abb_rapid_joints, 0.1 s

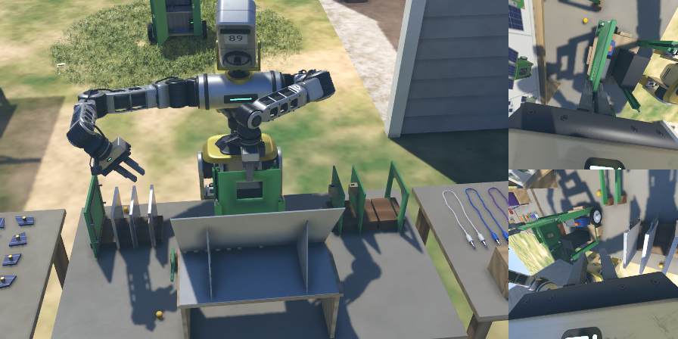R joints 108 69 -95 77 -46 98 11, 440 -339 330, -5 64 -77, 7 -76 -64, 24. L joints 120 5 -108 65 -56 90 -34, 485 -3 335, 0 0 -100, -100 0 0, 6. Torso joints 481. Base. Camera 1763 -106 1334, -79 7 -61, 9 100 0
T_ROB_R: MoveAbsJ [108.3,68.8,-95.1,76.8,-45.8,98.0,11.0], vmax, fine, tool0;
T_ROB_R: g_MoveTo 24.0;
T_ROB_L: MoveAbsJ [120.5,4.5,-107.9,65.1,-56.2,90.3,-34.4], vmax, fine, tool0;
T_ROB_L: g_MoveTo 5.6;
Set_torso [481.0];
Set_base [0.0,0.0,0.0];

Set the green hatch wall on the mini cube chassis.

T_ROB_L: MoveAbsJ [117.5,5.5,-109.3,69.0,-58.4,85.9,-32.6], vmax, fine, tool0;
T_ROB_L: g_MoveTo 0.0;
